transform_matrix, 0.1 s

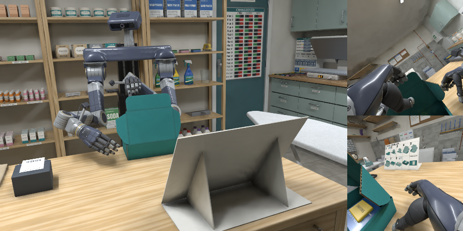R 626 -185 940, -6 76 -64, 97 20 15, 90, tips 15 -6 125, 21 99 126, 4 99 125, -13 100 122, -28 99 105. L 462 -72 1114, 76 -7 -65, -64 6 -76, 46, tips 15 -16 124, 21 -77 125, 4 -77 126, -12 -78 121, -27 -79 109. Base. Camera 1783 -248 1347, -93 27 -25, 29 96 -3
right matrix: -0.241 0.969 -0.059 0.626 0.615 0.199 0.763 -0.185 0.751 0.148 -0.643 0.940; gripper: 0.090; thumb: 0.015 -0.006 0.125; index: 0.021 0.099 0.126; middle: 0.004 0.099 0.125; ring: -0.013 0.100 0.122; little: -0.028 0.099 0.105
left matrix: -0.090 -0.643 0.760 0.462 -0.996 0.059 -0.068 -0.072 -0.001 -0.763 -0.646 1.114; gripper: 0.046; thumb: 0.015 -0.016 0.124; index: 0.021 -0.077 0.125; middle: 0.004 -0.077 0.126; ring: -0.012 -0.078 0.121; little: -0.027 -0.079 0.109
base: 0.000 0.000 0.000

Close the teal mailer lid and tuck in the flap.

right matrix: -0.286 0.939 -0.188 0.628 0.626 0.332 0.706 -0.164 0.726 0.084 -0.683 0.933; index: 0.021 0.099 0.125; ring: -0.013 0.099 0.122; little: -0.028 0.099 0.106
left matrix: -0.097 -0.641 0.762 0.466 -0.995 0.062 -0.075 -0.080 0.001 -0.765 -0.644 1.116
